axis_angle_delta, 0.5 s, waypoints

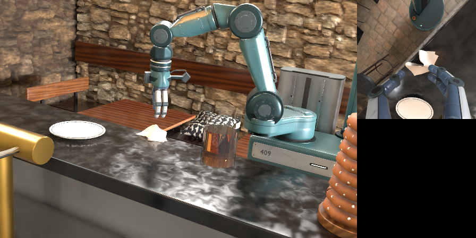R 267 -354 82, -9 -5 -99, 70 71 -10, 44, tips 0 -30 122, 10 29 123, -10 28 123. Camera 1353 292 435, -85 -45 -28, -49 87 9

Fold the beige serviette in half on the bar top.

position: 0.6 0.3 0.0; rotation: 0.10 -0.11 0.99 20.2; gripper: 4.3; thumb: 0.0 0.0 0.0; index: 0.0 0.0 0.0; middle: 0.0 0.0 0.0
